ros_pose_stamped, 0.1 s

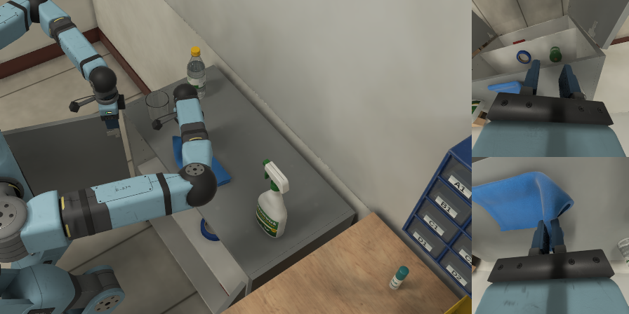R 634 -66 888, 0 -8 -100, 2 100 -8, 8. L 446 90 937, 0 0 -100, 42 91 0, 36. Camera 109 -990 2178, 37 48 -80, 82 -57 4
right_pose: {position: {x: 0.6344, y: -0.0664, z: 0.8882}, orientation: {x: 0.009, y: 0.999, z: -0.040, w: 0.002}}
right_gripper: {position: 0.0085}
left_pose: {position: {x: 0.4464, y: 0.0897, z: 0.9373}, orientation: {x: 0.216, y: 0.976, z: -0.001, w: 0.001}}
left_gripper: {position: 0.0358}

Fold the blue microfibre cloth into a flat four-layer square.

right_pose: {position: {x: 0.6349, y: -0.1103, z: 0.9012}, orientation: {x: 0.004, y: 0.999, z: 0.041, w: 0.001}}
right_gripper: {position: 0.0046}
left_pose: {position: {x: 0.4464, y: 0.0896, z: 0.9373}, orientation: {x: 0.216, y: 0.976, z: 0.000, w: 0.001}}
